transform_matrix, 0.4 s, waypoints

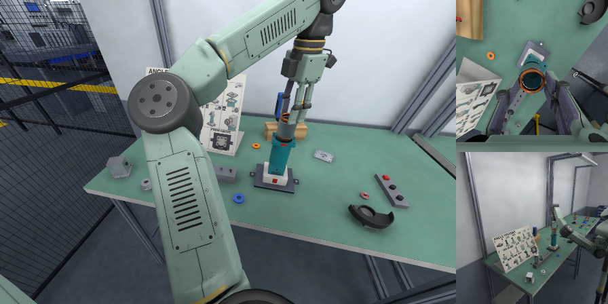R 700 43 272, 0 1 -100, -77 -64 -1, 48. Base. Head 23 39. Camera 235 34 479, 71 31 -63, 39 -92 0
matrix: 0.642 -0.766 0.003 0.700 -0.766 -0.642 0.010 0.043 -0.005 -0.009 -1.000 0.272; gripper: 0.048
base: 0.000 0.000 0.000
head: 0.405 0.680

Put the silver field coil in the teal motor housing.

matrix: 0.641 -0.768 0.001 0.700 -0.768 -0.641 0.000 0.044 0.001 -0.001 -1.000 0.263; gripper: 0.038
base: -0.001 0.000 0.000
